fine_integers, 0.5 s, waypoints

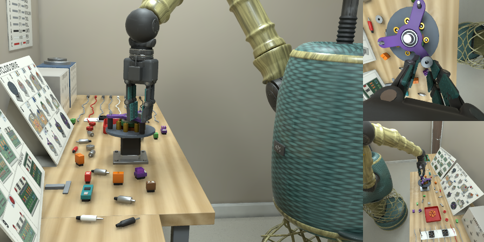R 569 -100 154, 1 0 -100, -89 45 -1, 29. Camera 668 894 375, -21 -95 -23, -98 20 5
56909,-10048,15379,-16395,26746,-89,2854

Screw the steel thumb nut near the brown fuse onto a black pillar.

54938,-12695,15375,-16369,26697,-116,2742
